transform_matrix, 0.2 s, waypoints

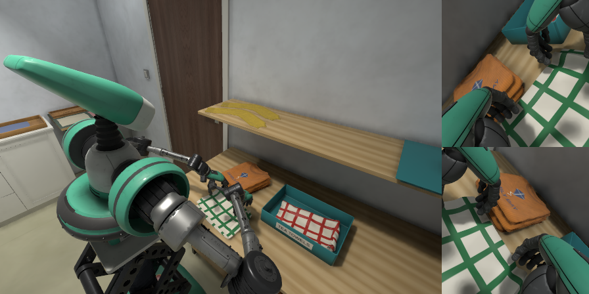R 415 -196 63, -1 0 -100, 96 27 0, 56, tips 15 11 125, 21 82 125, 4 82 125, -13 83 121, -28 85 109. L 433 -43 59, -1 0 -100, -86 51 1, 55, tips 15 -12 125, 21 -82 125, 4 -82 125, -12 -83 122, -27 -85 109. Base. Camera -120 -588 786, 63 59 -51, 68 -74 -1
right matrix: -0.271 0.963 -0.006 0.415 0.963 0.271 0.005 -0.196 0.006 -0.005 -1.000 0.063; gripper: 0.056; thumb: 0.015 0.011 0.125; index: 0.021 0.082 0.125; middle: 0.004 0.082 0.125; ring: -0.013 0.083 0.121; little: -0.028 0.085 0.109
left matrix: -0.509 -0.861 -0.010 0.433 -0.861 0.509 0.002 -0.043 0.004 0.010 -1.000 0.059; gripper: 0.055; thumb: 0.015 -0.012 0.125; index: 0.021 -0.082 0.125; middle: 0.004 -0.082 0.125; ring: -0.012 -0.083 0.122; little: -0.027 -0.085 0.109
base: 0.000 0.000 0.000

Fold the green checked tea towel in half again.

right matrix: -0.285 0.959 -0.005 0.413 0.959 0.285 0.004 -0.197 0.006 -0.003 -1.000 0.043; middle: 0.004 0.083 0.125
left matrix: -0.513 -0.859 -0.009 0.431 -0.859 0.513 0.001 -0.047 0.004 0.008 -1.000 0.037; gripper: 0.056; thumb: 0.015 -0.011 0.125; index: 0.021 -0.083 0.125
